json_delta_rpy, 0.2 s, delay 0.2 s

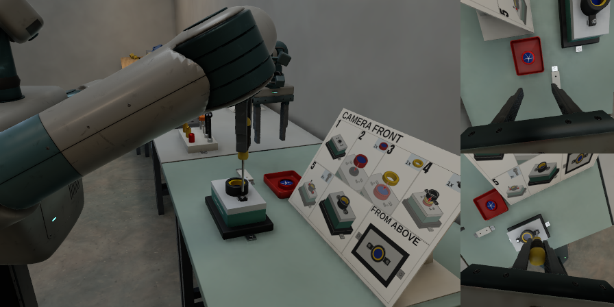R 509 111 223, 0 0 -100, -30 -95 0, 29. L 616 397 136, 0 0 -100, -97 -26 0, 75. Base. Camera 449 -659 511, 3 93 -37, 100 -4 -1

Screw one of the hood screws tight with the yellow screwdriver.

{"right": {"position": {"x": 0.6, "y": 0.1, "z": -0.1}, "rotation": {"roll": -0.1, "pitch": 0.0, "yaw": -23.0}, "grip": 0.15}}
